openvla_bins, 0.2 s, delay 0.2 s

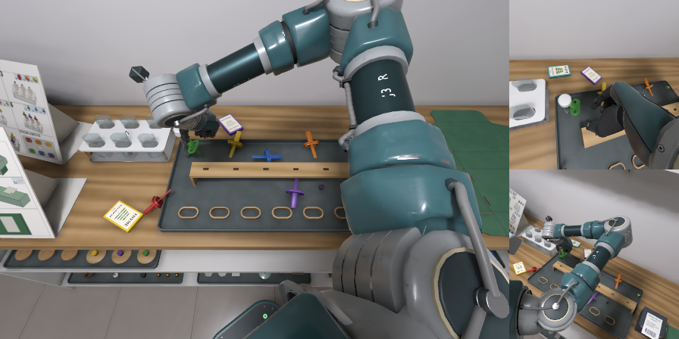R -168 -92 608, -36 48 80, 56 -57 60, 13, tips 15 27 125, 15 66 126, 7 44 74, -10 40 66, -21 40 59. Base. Head -34 54. Camera 1481, 0 -58 -82

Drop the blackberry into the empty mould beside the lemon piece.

162 138 128 123 146 148 34 128 128 128 128 128 128 128 128 128 128 128 128 128 128 128 128 128 128 128 128
